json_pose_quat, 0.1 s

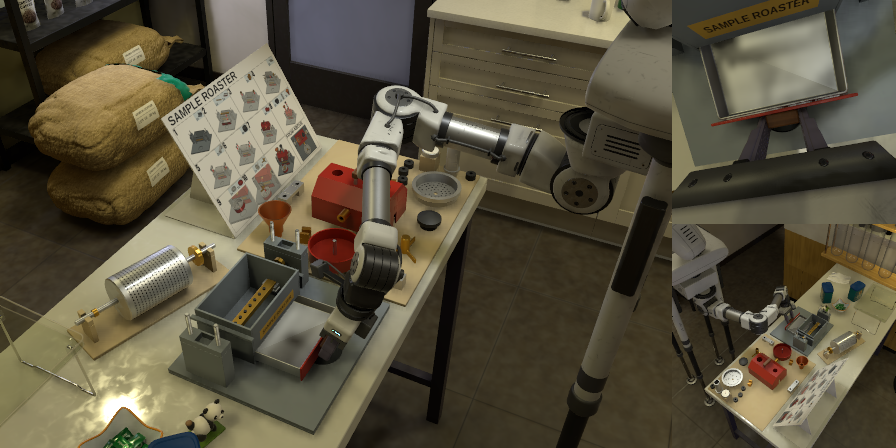R 519 404 35, 34 5 -94, 13 -99 0, 39. Base. Camera 67 1081 947, 43 -66 -62, -84 -55 0
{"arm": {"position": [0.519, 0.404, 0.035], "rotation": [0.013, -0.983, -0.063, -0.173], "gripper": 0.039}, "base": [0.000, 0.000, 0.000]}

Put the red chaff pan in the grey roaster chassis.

{"arm": {"position": [0.522, 0.404, 0.036], "rotation": [0.013, -0.982, -0.060, -0.177], "gripper": 0.001}}
